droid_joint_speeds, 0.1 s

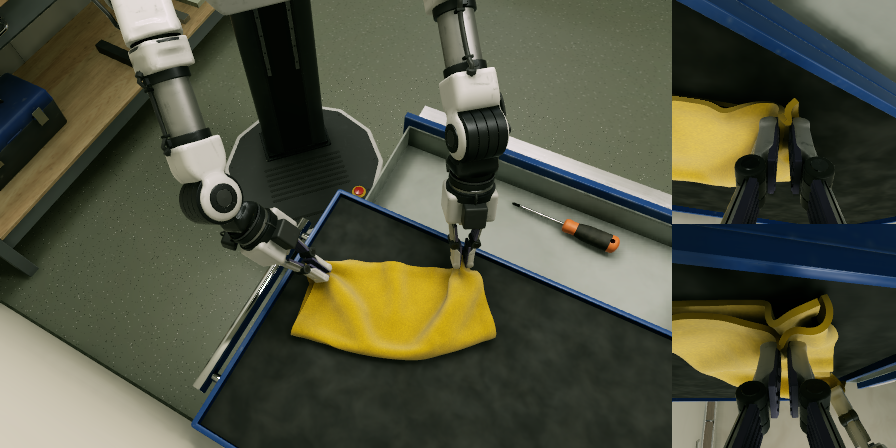R joints 118 -5 70 62 -39 -101, 748 -86 1002, 34 55 -77, -85 52 0, 4. L joints 115 -9 55 11 -35 -13, 794 139 1002, 40 -11 -91, 25 97 0, 7. Torso joints 700. Camera 1087 -117 1766, -47 9 -88, 28 96 -5

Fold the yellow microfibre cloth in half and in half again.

[0.00, 0.03, 0.01, -0.02, -0.01, -0.02, 1.00, 0.00, 0.00, 0.00, 0.00, 0.00, 0.00, 0.95, 0.000]
